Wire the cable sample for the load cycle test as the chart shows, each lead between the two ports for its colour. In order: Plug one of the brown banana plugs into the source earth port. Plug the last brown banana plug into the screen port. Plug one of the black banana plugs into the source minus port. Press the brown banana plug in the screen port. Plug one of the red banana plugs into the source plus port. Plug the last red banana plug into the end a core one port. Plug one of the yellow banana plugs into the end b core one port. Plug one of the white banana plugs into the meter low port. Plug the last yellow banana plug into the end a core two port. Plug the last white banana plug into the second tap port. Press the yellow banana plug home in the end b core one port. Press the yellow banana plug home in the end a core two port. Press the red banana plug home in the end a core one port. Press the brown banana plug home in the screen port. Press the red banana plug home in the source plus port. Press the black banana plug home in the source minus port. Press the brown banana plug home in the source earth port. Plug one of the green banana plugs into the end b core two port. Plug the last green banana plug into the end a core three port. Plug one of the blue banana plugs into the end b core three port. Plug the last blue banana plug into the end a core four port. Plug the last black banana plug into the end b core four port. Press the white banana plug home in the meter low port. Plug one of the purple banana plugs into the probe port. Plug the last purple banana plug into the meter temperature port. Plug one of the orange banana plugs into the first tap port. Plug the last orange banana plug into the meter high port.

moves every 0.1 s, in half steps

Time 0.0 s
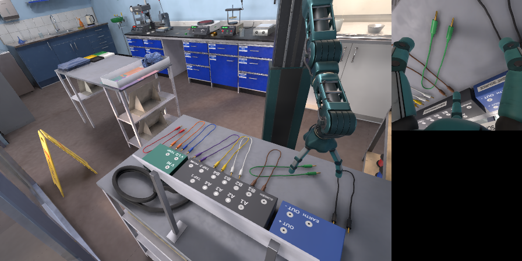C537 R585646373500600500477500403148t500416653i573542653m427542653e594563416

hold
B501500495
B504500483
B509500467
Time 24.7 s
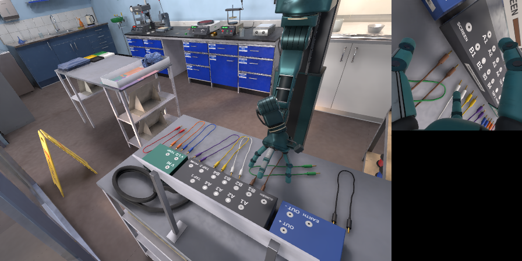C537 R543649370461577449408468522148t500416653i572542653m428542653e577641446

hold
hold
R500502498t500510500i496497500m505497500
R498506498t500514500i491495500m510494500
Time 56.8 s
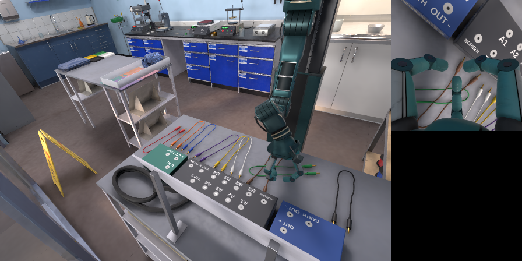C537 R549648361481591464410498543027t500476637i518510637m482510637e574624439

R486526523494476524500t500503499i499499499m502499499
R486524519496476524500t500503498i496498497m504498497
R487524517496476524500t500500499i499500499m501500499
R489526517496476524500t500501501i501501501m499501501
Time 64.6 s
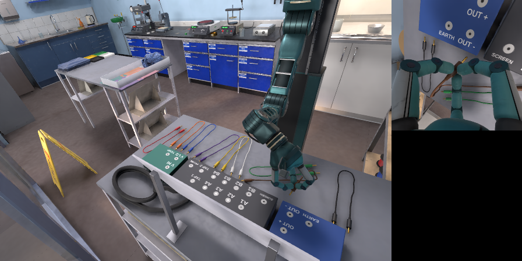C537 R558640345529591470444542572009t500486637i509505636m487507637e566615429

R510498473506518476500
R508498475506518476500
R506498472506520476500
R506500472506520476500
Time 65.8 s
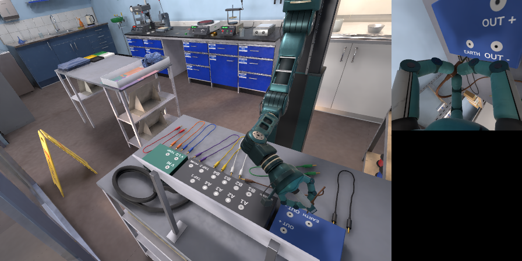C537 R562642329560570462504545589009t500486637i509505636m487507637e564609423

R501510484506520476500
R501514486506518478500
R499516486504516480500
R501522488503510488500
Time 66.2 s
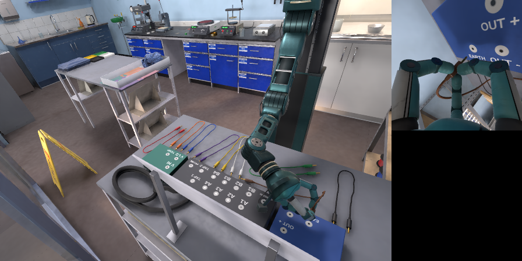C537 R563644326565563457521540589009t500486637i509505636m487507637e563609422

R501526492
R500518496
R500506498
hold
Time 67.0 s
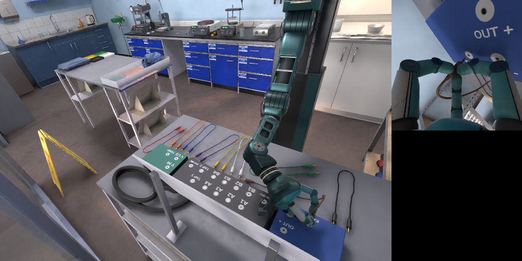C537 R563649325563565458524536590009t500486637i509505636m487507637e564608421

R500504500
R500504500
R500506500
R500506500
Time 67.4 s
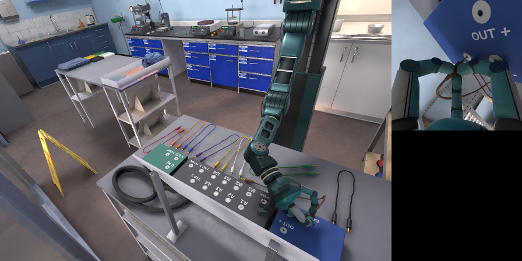C537 R563650325563565457524536590009t500486637i509505636m487507637e564608421

R500506500
R500506500
R500506500
hold
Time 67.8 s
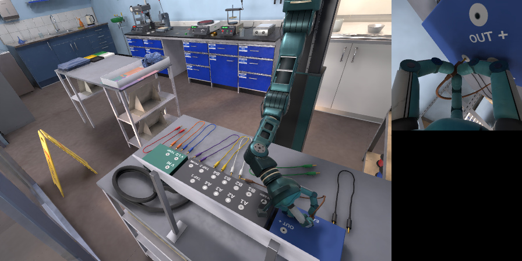C537 R563651325563565457524536590009t500486637i509505636m487507637e564608421

hold
R502502500504500504500
R502504500507500509500
R502506500507500513500
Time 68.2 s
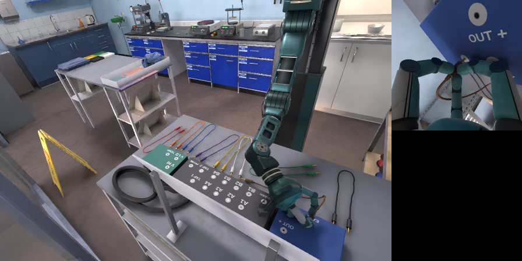C537 R563651325561568459523534591009t500486637i509505636m487507636e565608421

R500506500507500513500
R500506500509500511500
R500506500509500511500i497498498m505496498
R500506500507500511500t500504497i497498497m505496497
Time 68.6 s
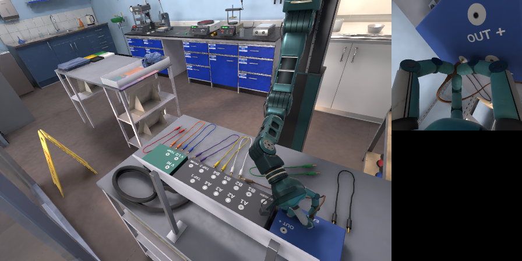C537 R563652325555575463520531593009t500486637i508505636m487507636e566608420

R500506502505500508500m505496497
Rt500505497i499500500m506496496
R500506500502500502500m506496496
Rm505496496
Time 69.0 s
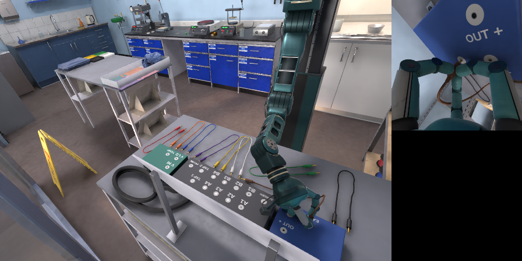C537 R562652325552578465519529594007t500486636i506504634m487507637e567608420

hold
hold
R500502500504500506500
R500500502509500513500
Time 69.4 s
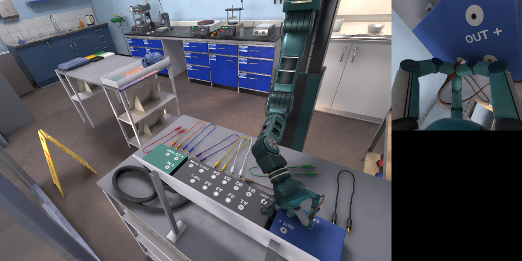C537 R562652325550579466519529594008t500486636i507504635m487507637e567608420

R502500500511500517500i499500499m505496497
R500500500511500517500t500503498i500500499m504497497
R500500500509500513500i501500500m504497498
R498500500507500511500m504497498
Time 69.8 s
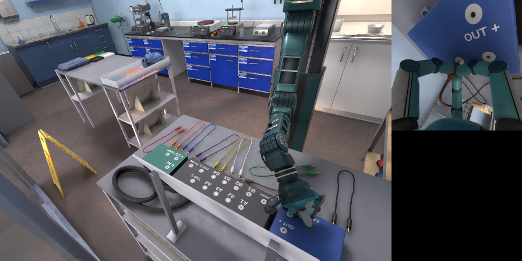C537 R562652325540587472516523596008t500486636i507504634m487507637e569608418

R498500500506500506500m504497498
hold
hold
R500504500502498502500
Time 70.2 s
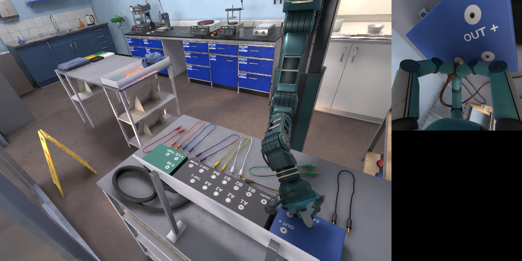C537 R562652325538589474515522596008t500486637i507504635m487507637e570607417

R500506500502498504500
R502508500502500504500
R502508500502502504500
R500508500m504497497
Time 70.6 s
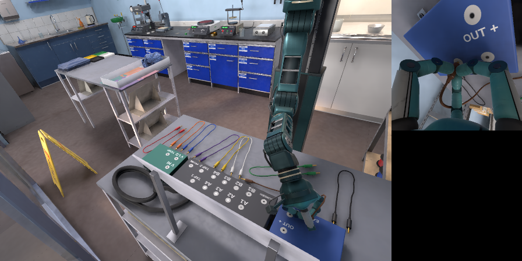C537 R562653325536590475514521597008t500486636i507504635m487507637e571607417

R500510500502500502500i499500499m505497496
R500510500t500504498m505496496
R500508500i499499499m506496496
hold
hold
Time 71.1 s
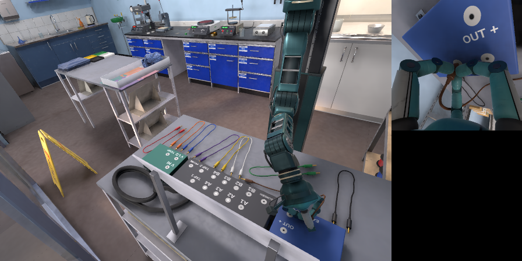C537 R562654325535590476514521597007t500486636i506503634m487507636e571607417

hold
hold
R500506500502500500500t500506496i497498498m508494494
R500506500502500502500t500509495i494497496m511493492
R500508500504500504500m512492492
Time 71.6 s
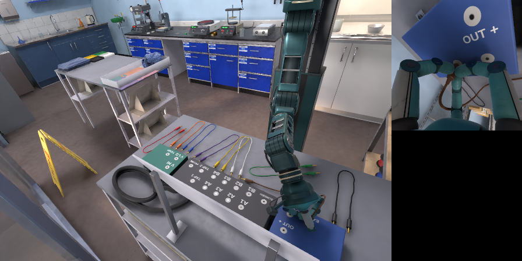C537 R562654325534591476514520597006t500486636i505503633m487507636e571607417

R500510500504500504500t500509494i495497496m512492491
R500510502504500504500t500508495m512493493
R500512502504500504500
R500514500
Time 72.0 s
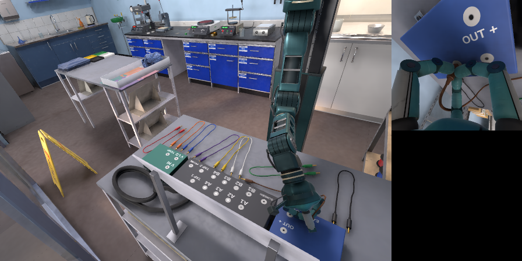C537 R562654325531592478514519597005t500486636i504502632m487507637e571606416

R500516500
hold
hold
hold
R500504502t500507495i498499499m511494492
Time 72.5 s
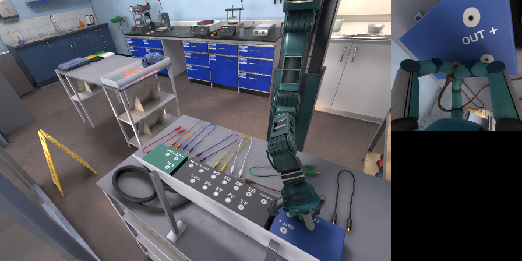C537 R562655325531592478514519597005t500486636i504502631m487508637e571606416

R500496502t500502498i504502502m505497496
R502488500t500497499i510506504m499501498
R506480498t500495500i513507505m496502499
R506474496t500495500
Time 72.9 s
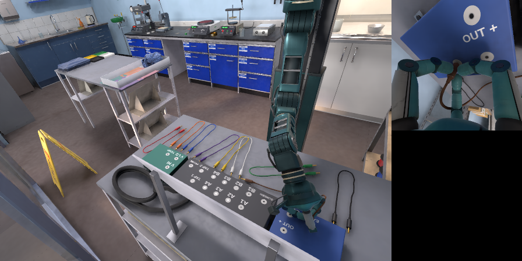C537 R562653325531593479514518597014t500483636i512507635m486508636e572607416

R504476498m496502501
R502486498t500499500m499501500
R500496498
hold
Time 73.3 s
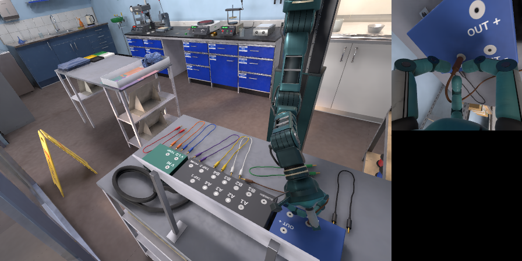C537 R563650325531593478514518597022t500480636i516509637m483510636e572606415

hold
Rt500503500i498499500m502499500
Rt500505500i496497500m504498500
Rt500505500
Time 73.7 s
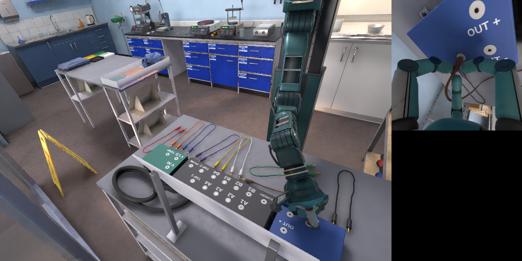C537 R563650325531593478514518597016t500484636i514508637m485508636e572606415

Rt500501500i499499500m502499500
Rt500501499i497498498m503498499
Rt500501500i499499500m502499500
Rt500501499i498499499m501499499
Rt500503499i496498498m503498498
Rt500501500i499500500m501500500
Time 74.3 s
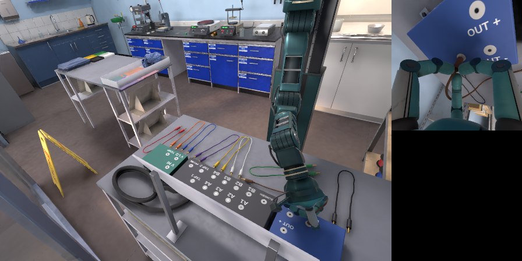C537 R563650325531593478514518597008t500487635i510506635m489506635e572606415

Rt500502500i498499499m503498499
Rt500499502i502501502m499501502
R500502500t500499501
R500506500t500499501
R500508500
R500508500
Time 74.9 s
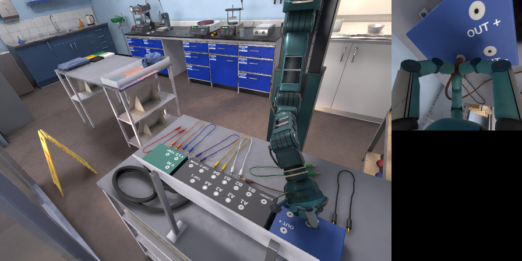C537 R563651325531592478514518597010t500487637i511506637m488507637e572606415

R500508500
R500510500
R500512502
R498514502
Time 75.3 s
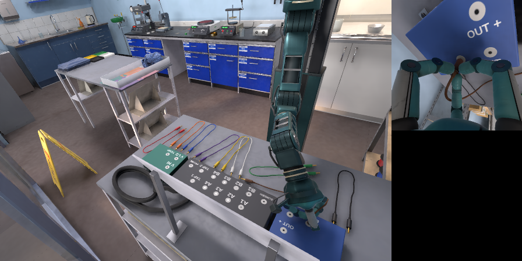C537 R563651325531592478514519597010t500487636i511507637m488507636e572606415

R498514500
R500512500t500501500
hold
Rm502499499
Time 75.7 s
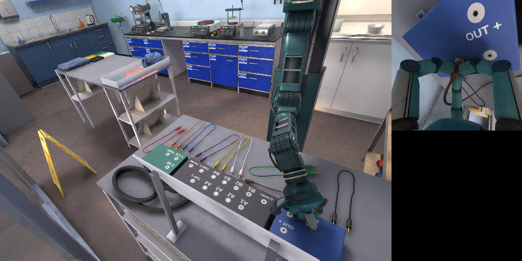C537 R563653325531592478513518597011t500486637i511507637m487507637e572606415

Rt500502499
Rm503499499
Rt500501499i497498500m501499499
Ri495497500
hold
R500502500t500504498i496498497m505497497
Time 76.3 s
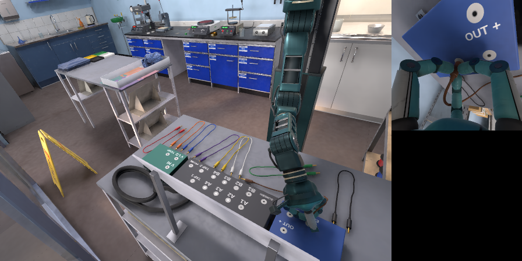C537 R563653325531593479514518597010t500485637i509505638m487508637e572606416

Rt500510494i489494490m513493491
Rt500513491i486492486m517490487
hold
R500502500i485491487m516491487
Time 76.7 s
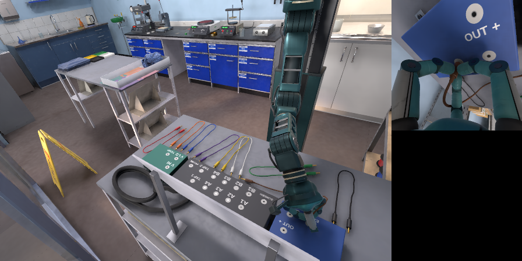C537 R563653325531593479514518597008t500487636i509505636m488507636e572606416

R500506500
R500508500t500513491i484491486m518490486
R500510500t500514489i482490483m519489483
R500512500t500516488i481489481m521488481
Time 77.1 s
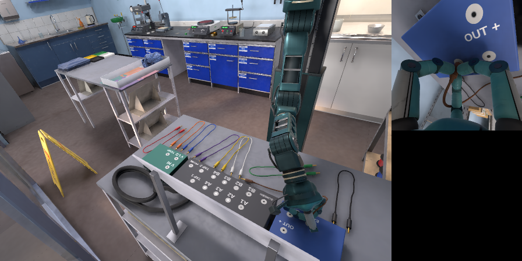C537 R563654325531592478514518597008t500487636i509505636m488507636e572606415

R500514500m521488482
R500516500i481489482
R502516500
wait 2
R502512500t500512492i484491487m517490487
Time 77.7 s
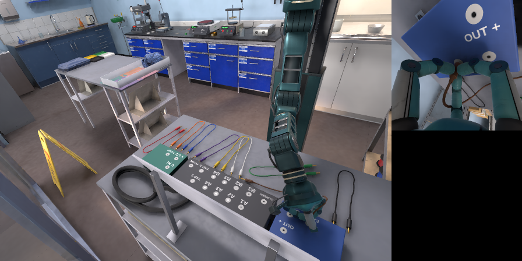C537 R563654325531592478514519597008t500487636i509505636m488507636e572606415

R502506500t500509494i489493491m513493491
R502504500t500507496i491495494m510494493
R502502500t500506497i493496495m508495495
Rt500504498i495497497m507496496
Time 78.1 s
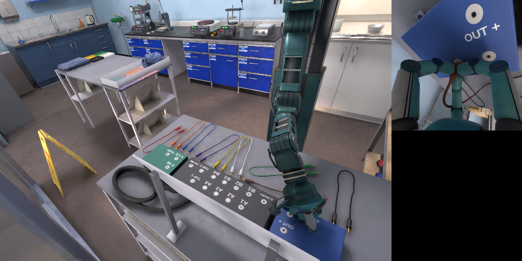C537 R563653325531593478514518597008t500487636i509505636m488507637e572606416

R502502500i496498497m506497497
R500500500t500503498m505497497
R500496500i497498498
R500494500m504498498
R500492500t500503499
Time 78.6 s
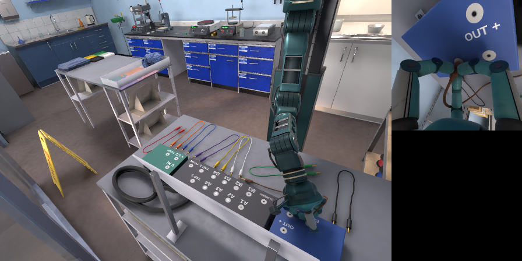C537 R563653325531593479514518597009t500486637i509505636m488507637e572606416

R500490500i498499499
hold
hold
hold
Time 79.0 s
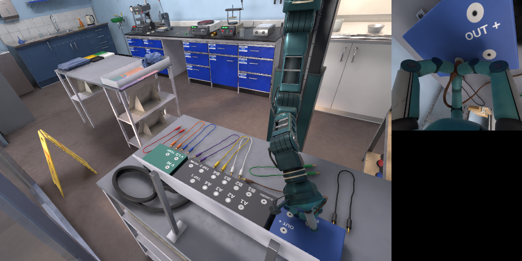C537 R563653325531593479514518597009t500486638i509505637m487507638e572606416

R498478500
R498460504t500501498i501500499m502499498
R493446511502498504500t500497499i505503500m498501499
R490448521505496508500t500492500i509505500m493504500
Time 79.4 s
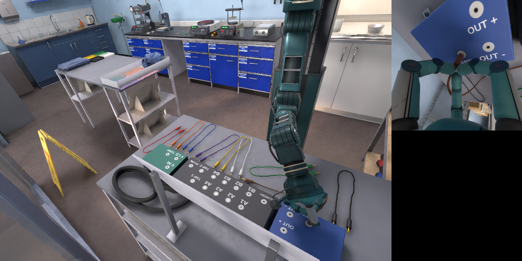C537 R562645326530593479513518598008t500486636i510506636m489506636e572606415

R488456527511494519500
R490470529514494523500
R495484518509496517500
R500494506504498506500
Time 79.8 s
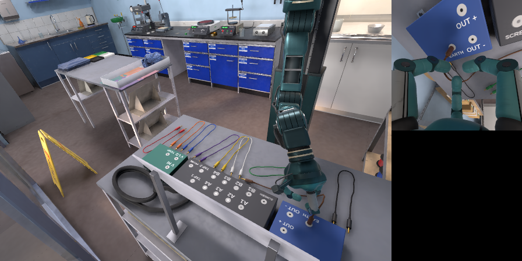C537 R560638331518597486508513599023t500480636i517510636m483510636e573606415

hold
hold
hold
R500500500
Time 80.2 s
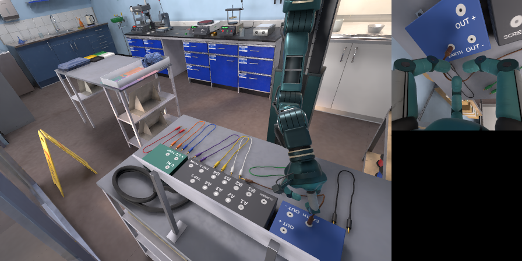C537 R560638331518597487507512599023t500480636i517510636m483510636e573606415

R497496510504498506500
R492492529509494519500
R488494547512490527500
R485498559514490529500
